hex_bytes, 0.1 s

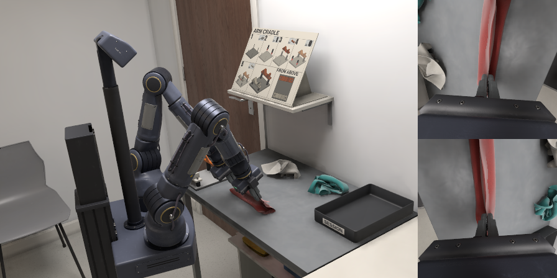R 96 851 1577, 35 91 22, 78 -42 48, 2. L 16 851 1708, 36 91 21, -78 42 -47, 2. Base. Camera 913, -4 35 93, 99 11 0

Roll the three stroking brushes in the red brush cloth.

7FC7EA8077F27FD7FDFFF801812800800800800F3A800800800
